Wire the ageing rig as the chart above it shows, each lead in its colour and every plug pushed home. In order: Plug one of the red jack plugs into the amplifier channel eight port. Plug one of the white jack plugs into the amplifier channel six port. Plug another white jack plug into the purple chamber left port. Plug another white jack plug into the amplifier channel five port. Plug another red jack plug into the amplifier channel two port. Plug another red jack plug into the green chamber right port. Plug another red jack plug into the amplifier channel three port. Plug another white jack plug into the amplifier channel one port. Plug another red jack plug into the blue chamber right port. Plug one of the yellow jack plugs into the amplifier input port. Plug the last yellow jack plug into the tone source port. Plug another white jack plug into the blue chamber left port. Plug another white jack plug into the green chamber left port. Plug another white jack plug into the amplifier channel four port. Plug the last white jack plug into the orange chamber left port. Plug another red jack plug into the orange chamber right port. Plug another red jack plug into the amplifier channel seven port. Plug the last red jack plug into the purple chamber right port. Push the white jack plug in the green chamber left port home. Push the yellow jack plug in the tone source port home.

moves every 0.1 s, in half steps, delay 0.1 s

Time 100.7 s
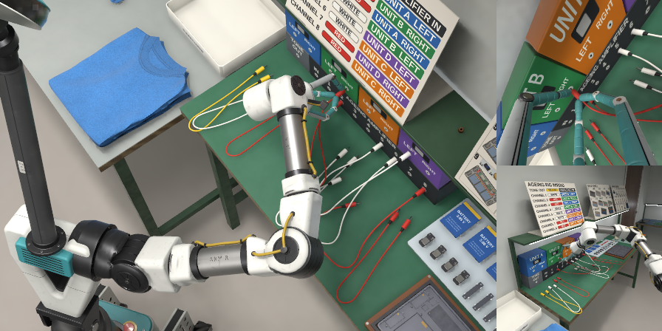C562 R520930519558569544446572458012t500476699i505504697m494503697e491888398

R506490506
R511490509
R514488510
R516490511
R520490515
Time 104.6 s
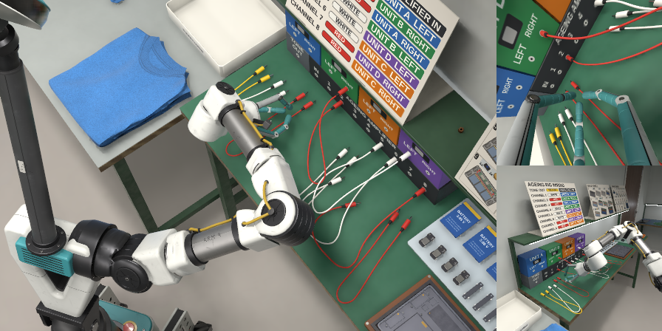C562 R489948520562565544448576461014t500486699i512507699m489507700e486877413

R516506511502502499500
R536516526
R550528536
R552532537
R539534527
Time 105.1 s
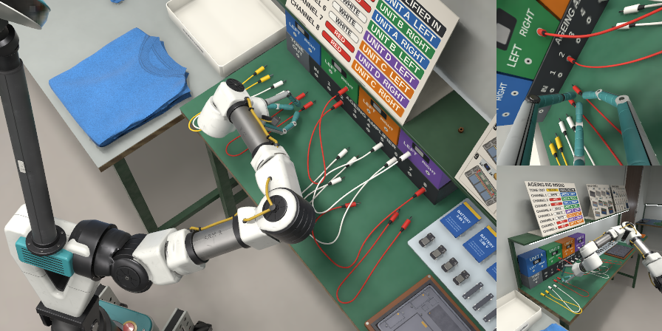C562 R494951524563565544448576462014t500486699i512507699m489507700e487878415

R523532518
R509522508
hold
Ri500502501
Rm499503501
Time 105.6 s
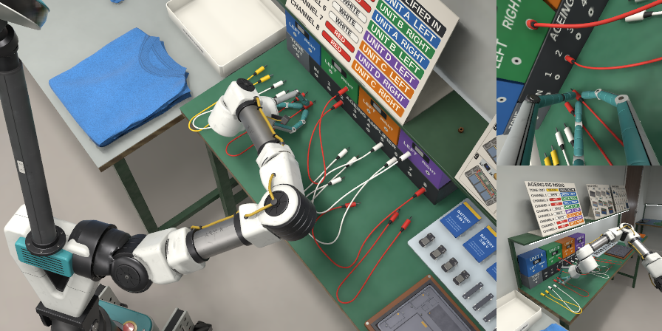C562 R500957528563564544448577462012t500486699i512505698m489505699e488881418

hold
Ri500504501m498504501
Rt500489500i487495495m516493493
Ri477490490m523490490
Ri480491491m520491491
Ri481497493m517496494
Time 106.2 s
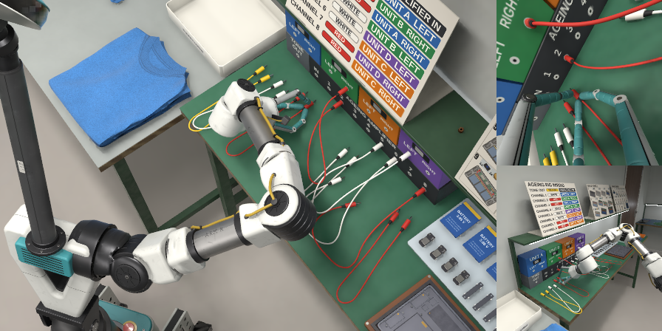C562 R500958528563564544448577462011t500480699i509502697m493502697e488881418

Ri483501494m516500494
Ri484501495
Rm516499494
hold
hold
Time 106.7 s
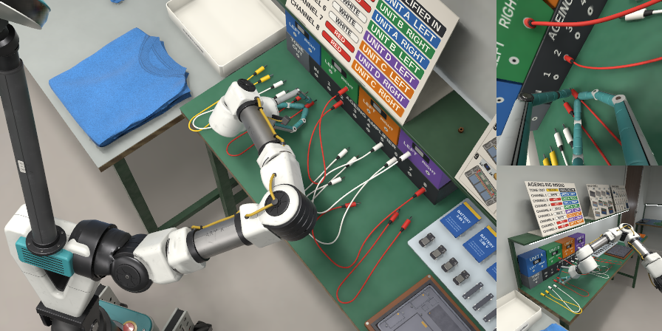C562 R500958528563564544448577462013t500475699i507500697m493500697e488881418

hold
R492474496
R489450493e499496485
R490418489e497490473
R495400485e497488465
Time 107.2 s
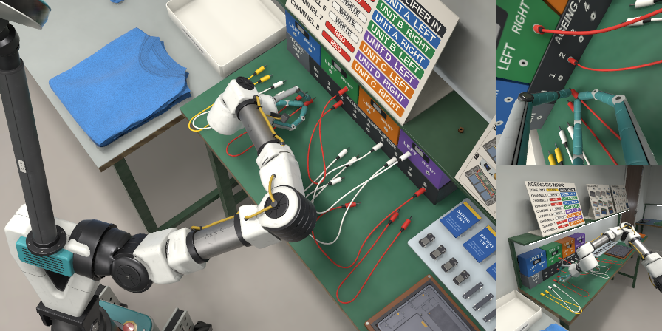C562 R499953527563564544448577462013t500475699i507500697m493500697e487880416

R506388485e496488463
R513384483e496490463
R529398467e504508450
R546418447e514532434
R563450429
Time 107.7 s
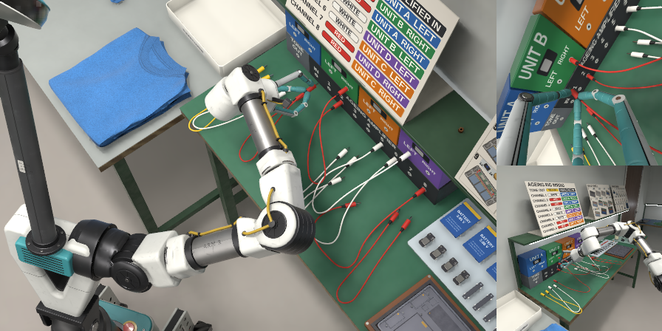C562 R503929522563564544448576462013t500475699i507500697m493500697e487877407

R574478418
R577496413
R572506413
R558532428
R540566449
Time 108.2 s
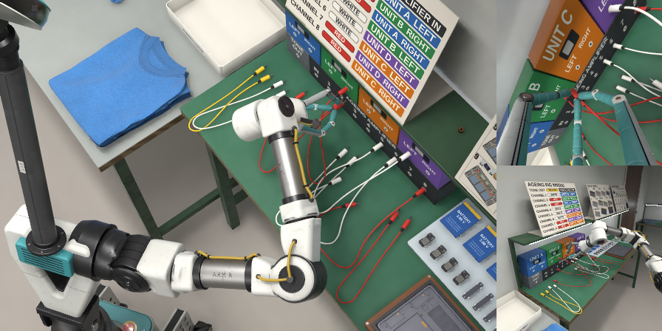C562 R518926506562564545448576462013t500475699i507500697m493500697e492897388

R516594480
R497602505
R482588529
R476570542
R484546541
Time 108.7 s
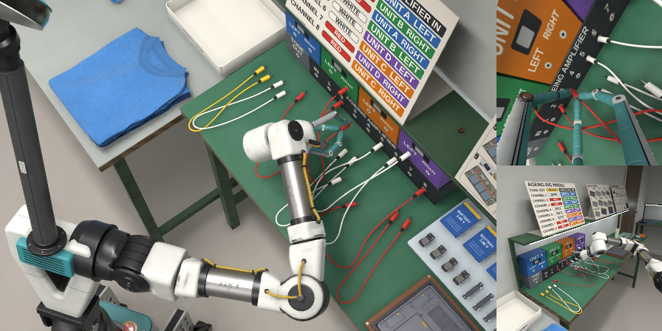C562 R522946503563564544448577463013t500475699i507500697m493500697e494915384

R496530533e500458525
R503516520e501486516
R503506508
hold
hold
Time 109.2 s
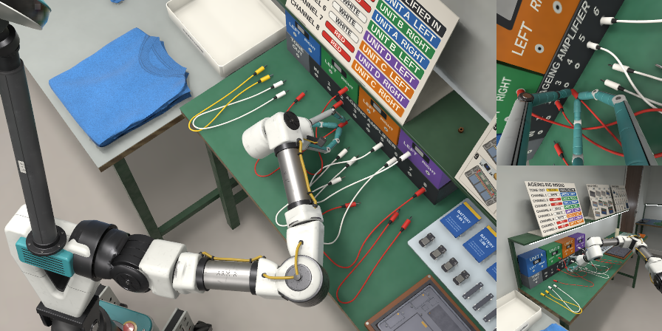C562 R521952508563564544448576462013t500475699i507500697m493500697e494905389

hold
R501496504501500497500
R506496511501502497500
R510496511
R512496511
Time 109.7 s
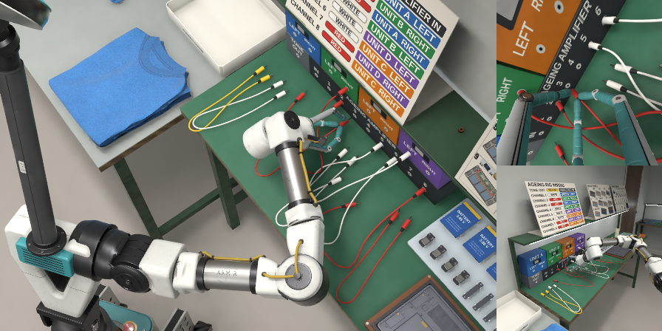C562 R522952509563564544448577463013t500475699i507500697m493500697e494905389

R511496507
R508496506
R506494506
R506492506
hold
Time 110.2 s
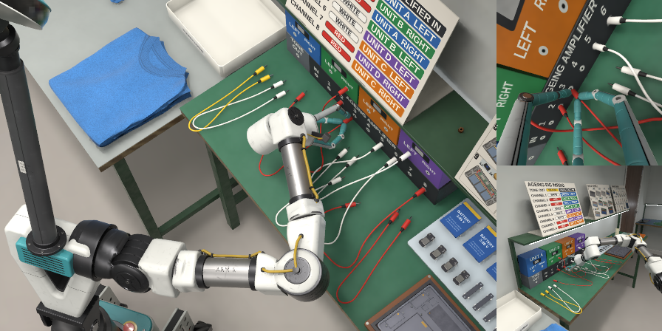C562 R524952511564564544448577463013t500475699i507500697m493500697e494902391

hold
hold
R506496504
R511496507
R516494509
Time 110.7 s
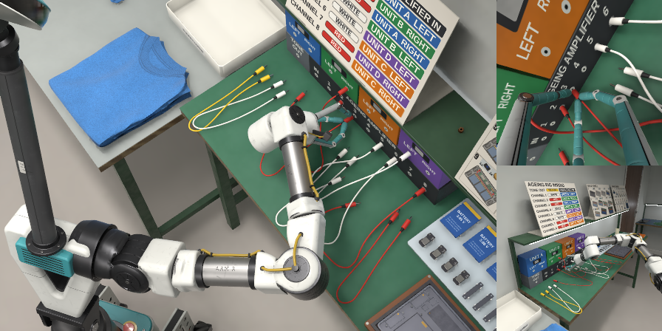C562 R525951512564564544448577463013t500475699i507502697m493502697e494901391

R516492511
R517490513
R517492513
R516494511m516491493
R511496507i483491493
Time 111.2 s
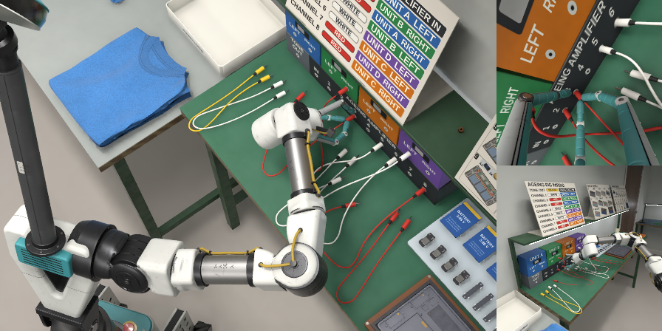C562 R528951513563564543448577463017t500475699i508507698m494507697e493899393

R499500498
R491502492
R489502493
Ri484495494m516494493
hold
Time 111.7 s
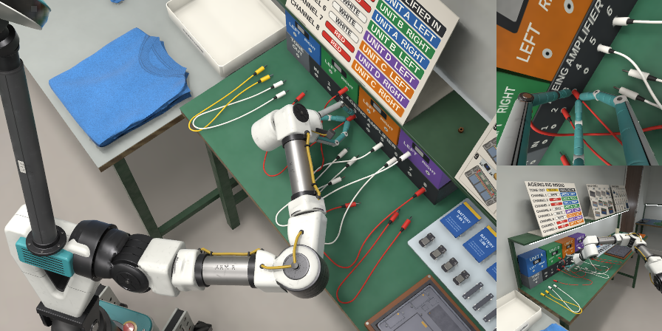C562 R527952513563564544448577463013t500475699i507503697m493502697e494900392

hold
hold
hold
R495494497
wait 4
Rt500505500i504504502m494505503
R492494496t500510500
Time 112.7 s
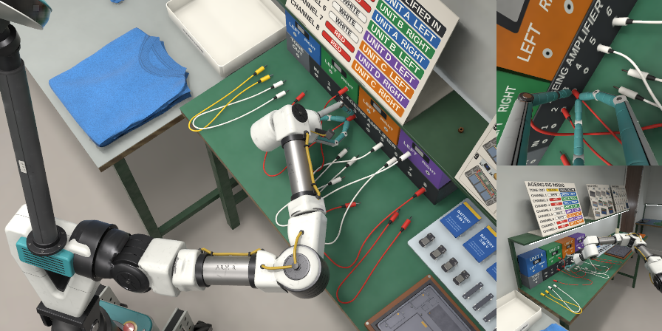C562 R527951513564564544448577463012t500475699i507502697m494502696e494900392

R484480489t500504499i498500500m501501501
R472460480t500505498i491495498m509495498
R466426475t500504498i488493497m512493497
R463400477500502500500t500500501i506504502m494503502
R461382485500504500500t500500502i507506502
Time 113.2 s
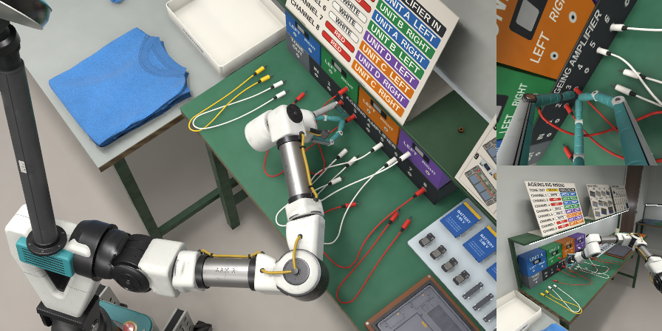C562 R523945510564563544448577463004t500485697i505501698m495501698e493901390

R456384496t500500502
R434418516500504500500t500501500i497499500m503499500
R410464532498504501500t500512495i481489492m520489492e475412557
R389502547498504501500t500502500i501501500m499501500e471412577
R382522552498504501500e467420591
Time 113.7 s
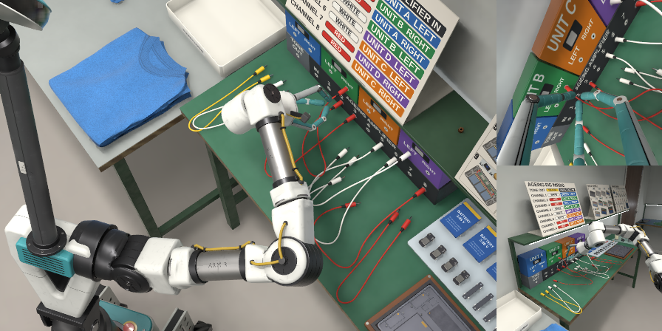C562 R511925511565563542447577465004t500487698i505503698m495503698e489884395

R384532551500504500500
R386538551501504502500
R392548549501504502500
R399556546
R411564538
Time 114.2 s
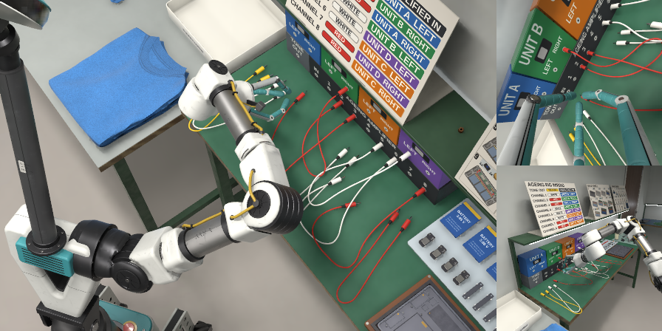C562 R486933523566564539446577466013t500487699i511507699m489506699e479867417

R424562532501502502500e480506591
R440550522e497528575
R457538516e510540556
R475520508e511532532
R488508502500498500500
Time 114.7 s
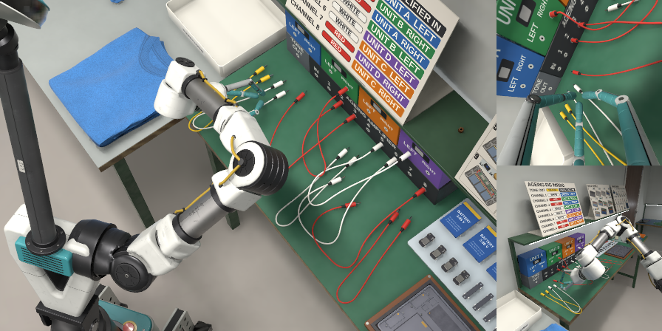C562 R470946530566564538445577467013t500487699i511507699m489506699e474866437

hold
hold
hold
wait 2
R499496498
R500498500
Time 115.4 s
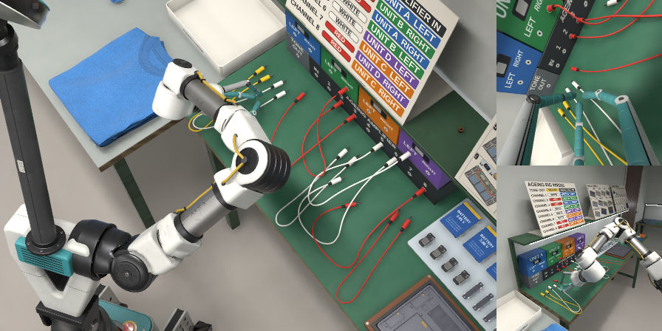C562 R469947531566564539445577467013t500487699i511507699m489506699e475868439

hold
hold
R497496499
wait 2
R518508511
R539518523500502500500
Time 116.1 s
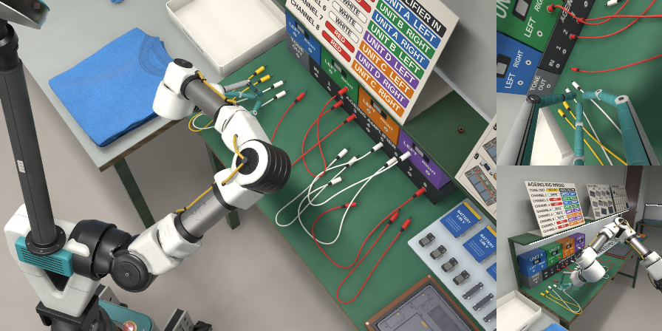C562 R470947531566564539445577467013t500487699i511507699m489506699e475868438

R554530530
R552536531500502500500
R541538522
R525536513
R510522505
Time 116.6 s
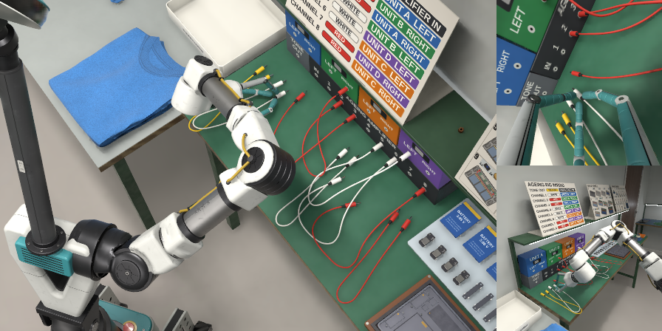C562 R481955537567565537444576467013t500487699i511507699m489506699e478873440

hold
R499502498
hold
Rm499503501
Ri501503501
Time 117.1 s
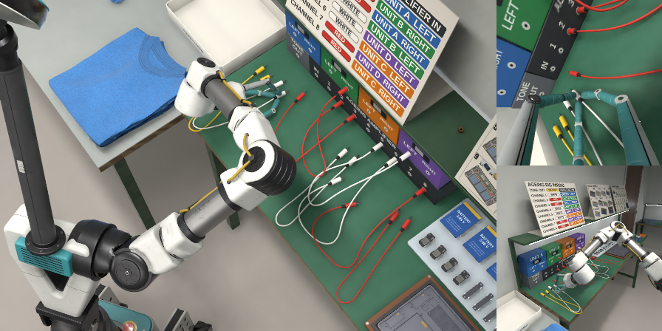C562 R481957537567564538444576467012t500487699i511505699m489505699e478874441

Rt500489500i487494495m513494495
Ri478489490m523490490
Ri480490491m520491491
Ri482496493m517496493
Ri483500494m516500494
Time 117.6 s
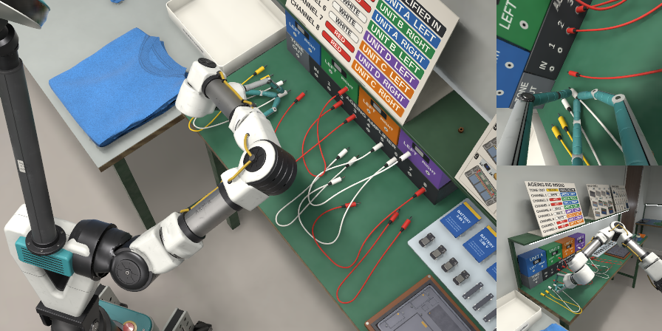C562 R482958537566565538444576467012t500476699i507498696m493498697e478874441

hold
hold
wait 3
R502474499
R508450497
R522422489500498500500e515494451
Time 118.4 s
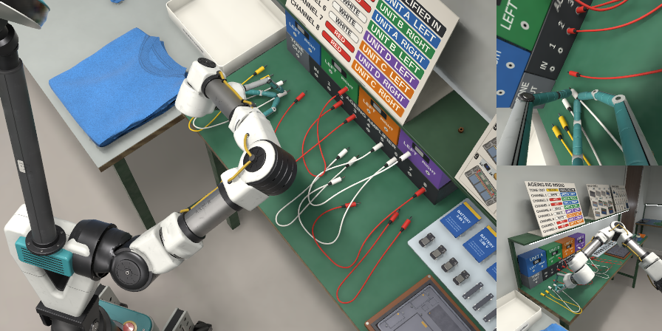C562 R482957537566565538444576467012t500476699i507500696m493500697e478874440

R535408478500496500500
R551400468500494500500
R558404464500492500500
R561430463499492498500
R559470463499492498500
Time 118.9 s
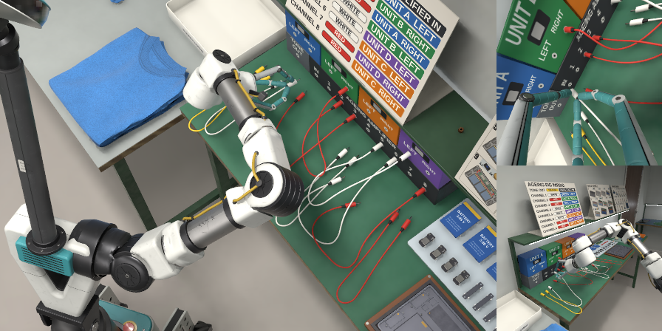C562 R490937533565565540445576465012t500476699i506500696m493500697e482872425

R546528472499494498500
R530574482502494499500e532556475
R521594493e528556495
R520588504e520542504
R523558513e510524511
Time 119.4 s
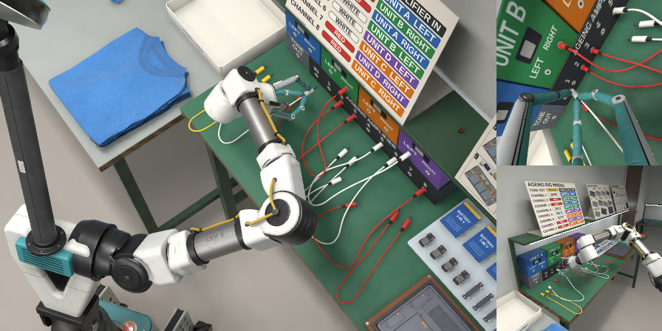C562 R500942527563564543447576463012t500476699i506500696m493500697e488882414

R523530520e505514515
R518508515
R506500506500498500500
hold
hold
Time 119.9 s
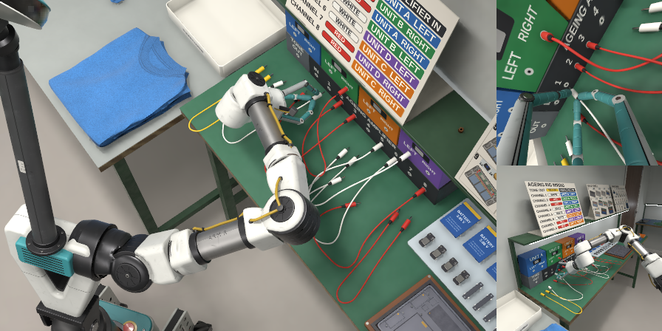C562 R505952530563564544448577463012t500476699i506500696m493500697e489884416

hold
R503496501501498497500
R510496505501496497500
R513496506
R513496508
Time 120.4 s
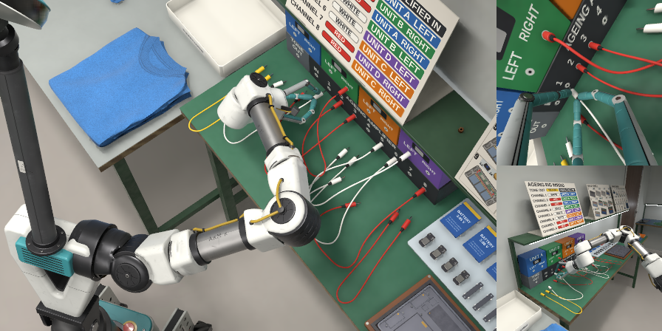C562 R506952531563564545449577462012t500476699i506500696m493500697e490885416

R511496507
R509496508
R508496506
R506494506
R506494504
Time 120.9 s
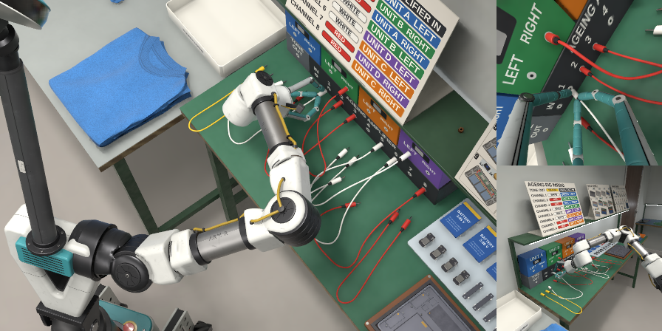C562 R509952533562564545449577462012t500476699i506500696m492500697e490885416

hold
hold
hold
R506496504
R511496509
R514494510
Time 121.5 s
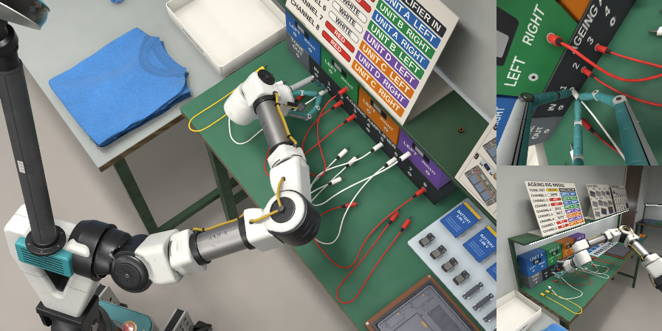C562 R510952534562564545449577462013t500476699i506501696m492502697e490885416

R515492512
R516490511
R517492513
R514494510
hold
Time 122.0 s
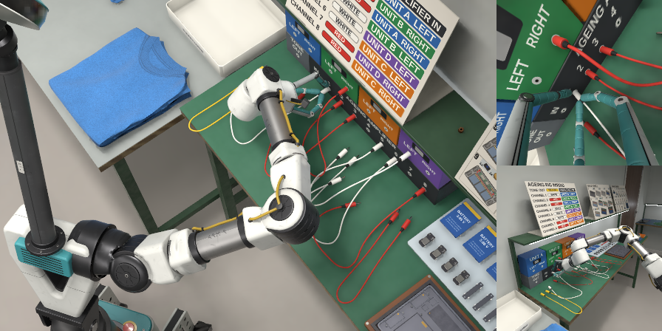C562 R512951535562564545449577461015t500476699i506506697m492506697e490885417

R499498498
R491504491
R491504491
hold
hold
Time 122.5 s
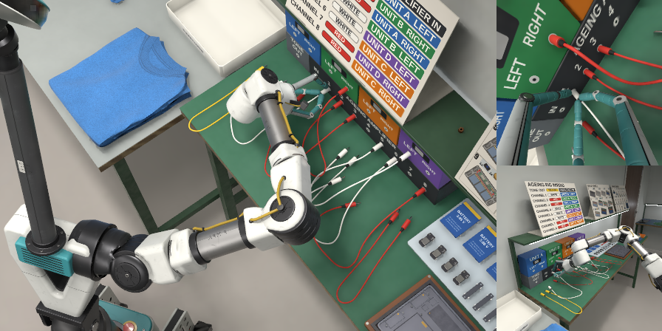C562 R511952534562564545449577462012t500476699i506502697m492502697e490885417

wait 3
R495496497
hold
hold
Rt500503500i505505503m496505503
R492494496t500508500
R482478489t500504499i499501501m502502501
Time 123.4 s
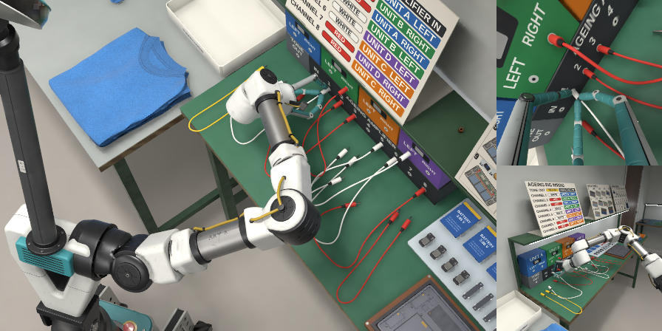C562 R511952534563563545449577462014t500478699i508503698m491503698e490885417

R473458482500498500500t500515494i480489491m521489491
R466424480500496500500t500526489i463479480m537479480
R466398482500494500500t500498502i507505502m493504502
R472380486500492500500t500495504e494484470
R472382486498490501500t500496504i508508503
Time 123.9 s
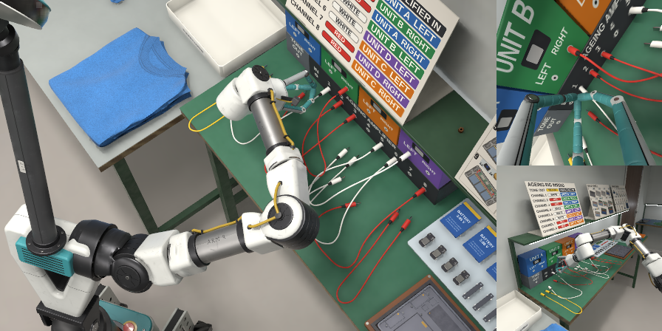C562 R505938531561563547450577460002t500489697i505501697m495500697e489882413

R453426480498488501500m496504501
R429480471500488500500
R418534468500488500500
R425566470500490500500
R444584478498492501500
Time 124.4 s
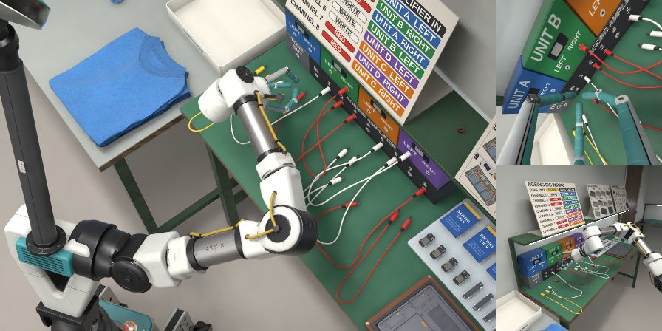C562 R492930526557564552454577456014t500486700i511507699m489507699e488880407

R464588487498492501500
R480574492e515532506
R488554496
R492528496
hold
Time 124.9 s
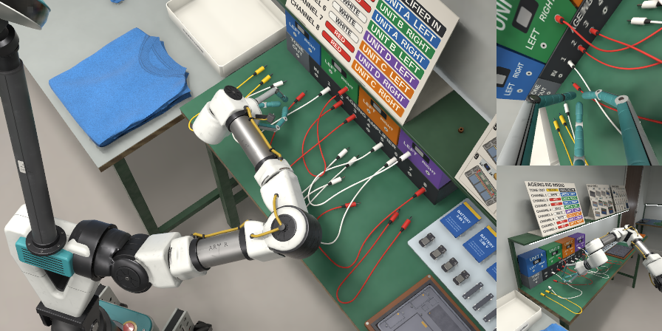C562 R486946524554564554456577453014t500486700i511507699m489507699e490885408

hold
hold
R514508516
R530518534
R541530547
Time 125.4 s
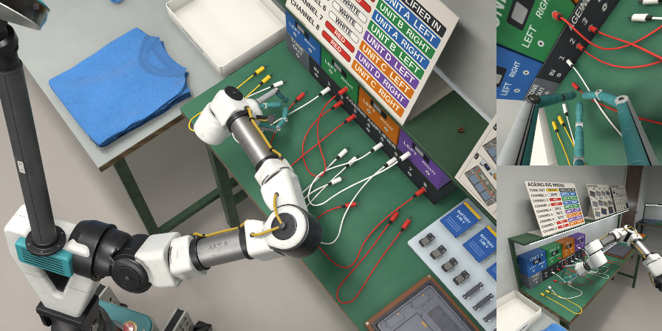C562 R487948525554564554456577453014t500486700i511507699m489507699e490885409

R539534546
R528534535
R518532522503500501500
R507520508
hold
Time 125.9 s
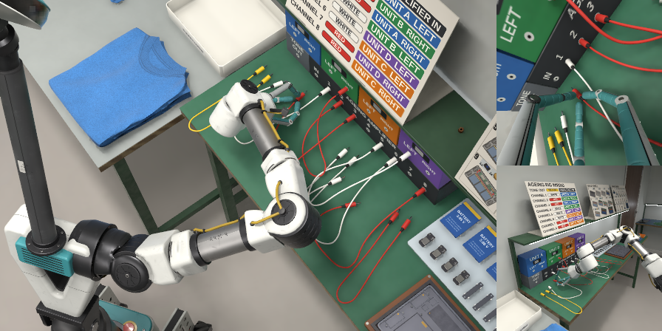C562 R494956534554565554455576453014t500486700i511507699m489507699e490886415

R497502499
hold
Ri501502501m499502501
Rt500489500i487494495m513494495
Ri477490490m522489490
hold
